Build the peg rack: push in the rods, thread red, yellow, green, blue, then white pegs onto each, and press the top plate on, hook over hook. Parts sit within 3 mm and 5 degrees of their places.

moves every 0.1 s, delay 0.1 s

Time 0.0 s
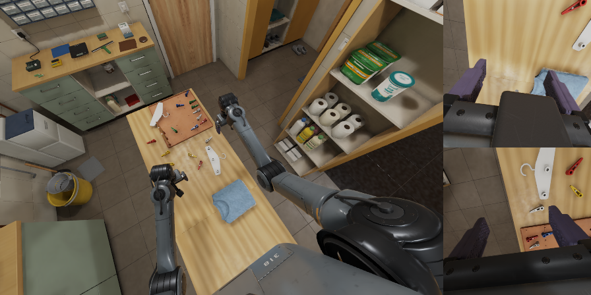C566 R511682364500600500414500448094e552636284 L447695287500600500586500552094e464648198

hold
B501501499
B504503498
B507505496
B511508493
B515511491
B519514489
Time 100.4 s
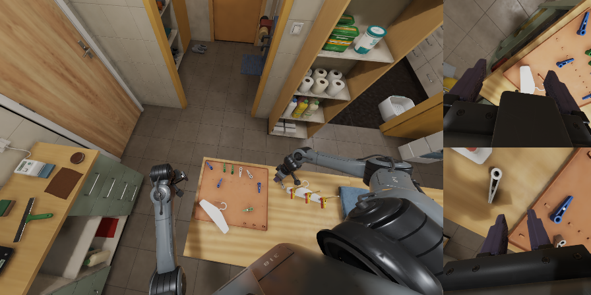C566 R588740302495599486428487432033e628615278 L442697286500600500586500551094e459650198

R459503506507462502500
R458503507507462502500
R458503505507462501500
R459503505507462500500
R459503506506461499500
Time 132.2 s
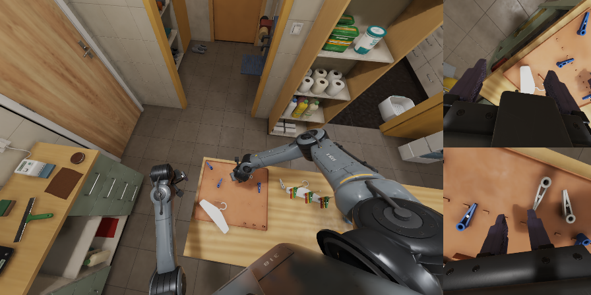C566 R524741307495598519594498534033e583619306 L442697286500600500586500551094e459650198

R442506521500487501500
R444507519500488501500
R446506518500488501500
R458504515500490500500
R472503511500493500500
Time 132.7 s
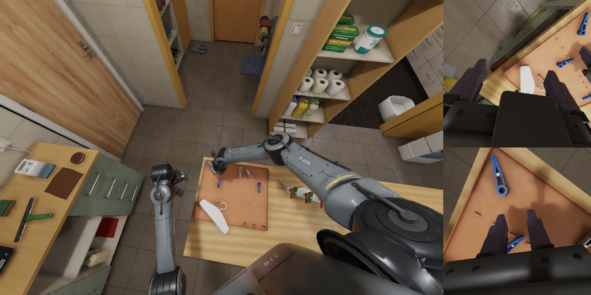C566 R492744319489598516582500557033e554622303 L442697286500600500586500551094e459650198

R487502506
hold
R500500500
hold
R501500500
R504500500 B501500502
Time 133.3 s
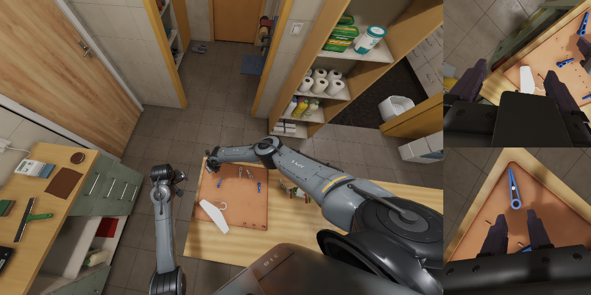C566 R484745321488598515579500562033e545623300 L442697286500600500586500551094e459650198

R508500501501502500500 B502500506
R510500500 B503500511
R514500499500503500500 B504500515
R518500499500504500500 B505500518
R519500499500504500500 B506501519
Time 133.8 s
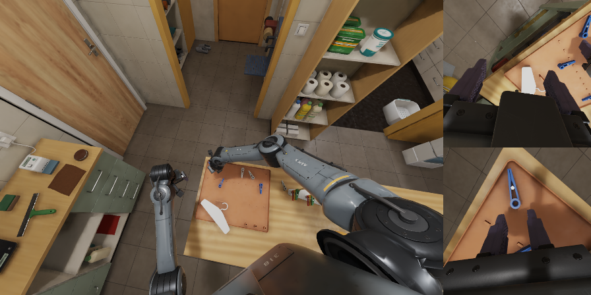C566 R484743316488598516580499560033e545621298 L438695281500600500586500552094e456648192

R519500499499504500500 B506501519
R518500499499504500500 B506500519
R518500499500503500500 B505500518
R516500498500503500500 B505500515
R512500498 B504500512
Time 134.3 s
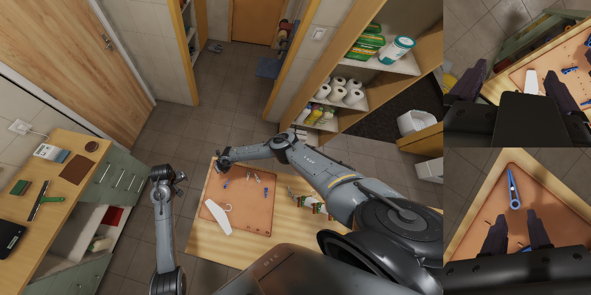C566 R499745320490598517584500554033e559623305 L441697285500600500586500552094e459650197

R508500499500501500500 B502500508
hold
hold
hold
hold
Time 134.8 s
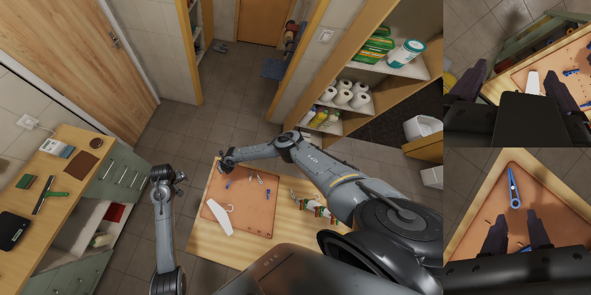C566 R505747318490598517586500551033e565624303 L444699284500600500586500551094e461651196

hold
R498510502
R497520503
R496522502
R497519503
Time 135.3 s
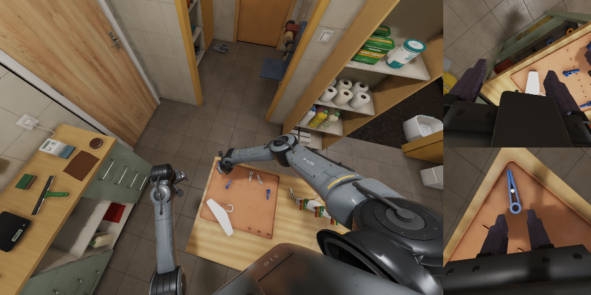C566 R504752319490598517586500551033e561626301 L444699284500600500586500551094e461651196

R498516504
R499513502
R500507501
hold
hold
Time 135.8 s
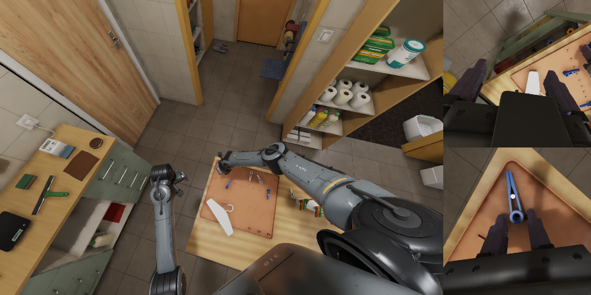C566 R503759320490598517586500551033e554631295 L444699284500600500586500551094e461651196

hold
R500500500500500500476
hold
hold
hold
hold
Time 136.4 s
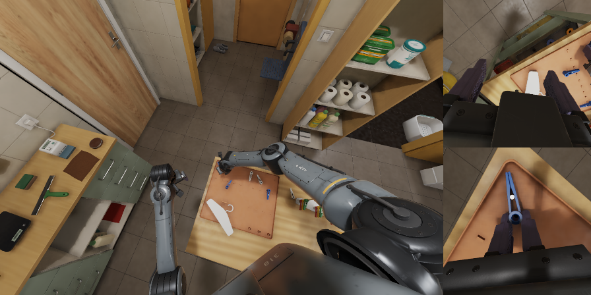C566 R503759320490598517586500551018e554631295 L444699284500600500586500551094e461651196

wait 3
R502487499500502500500
R508476496499506501500
R526474492496517503500
R543477483493529505500
R552478479492535505500
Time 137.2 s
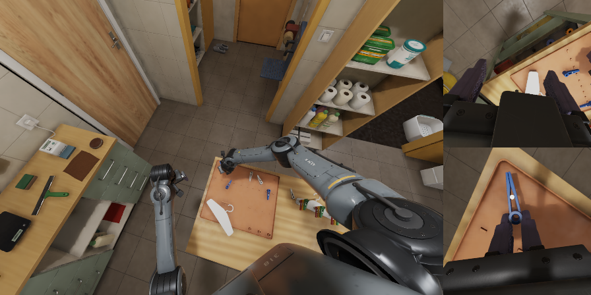C566 R508751318490598516592503540018e566626301 L444698284500600500586500551094e461652196

R552478479492536505500
R552479479492536505500
R554479478491537504500
R553479478491537503500e553478490
R553479479492537502500e549474489
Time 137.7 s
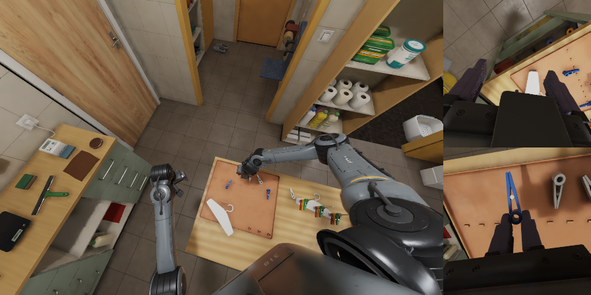C566 R537738307489599508595513472018e602619299 L444699284500600500586500551094e461651196

R553479479492537502500
R553479478491537502500
R552479479491537501500
R552479479491536500500
R552479479491536500500
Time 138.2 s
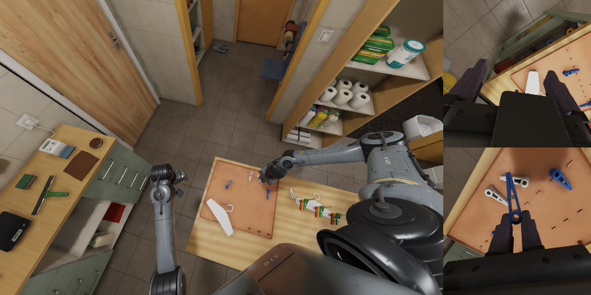C566 R566726295489599500553506416018e627603292 L444699284500600500586500551094e461651196

R552479479492536499500
R552479479492536498500
R552479479491536498500
R552480480491536498500
R552481479492536497500
